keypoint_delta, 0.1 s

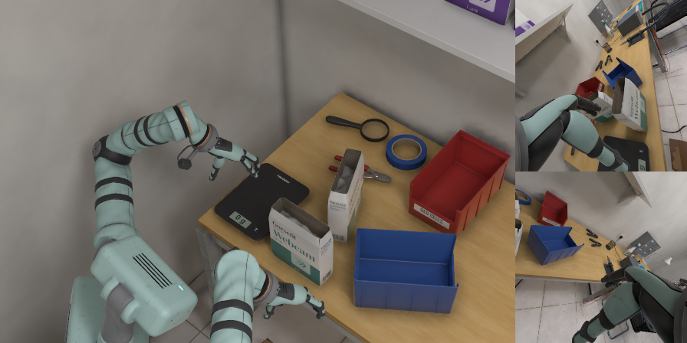R -24 1343 775, 0 100 0, 100 0 6, 81, tips 13 -10 103, 18 89 104, 3 89 105. L -149 1373 1155, 0 100 0, -100 0 -6, 81, tips 13 10 103, 18 -89 104, 3 -89 105. Camera 1674, -5 76 65, 100 7 0

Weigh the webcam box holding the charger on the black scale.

R500500500 L518505494505500494495500506t500492502i500505501m500503500
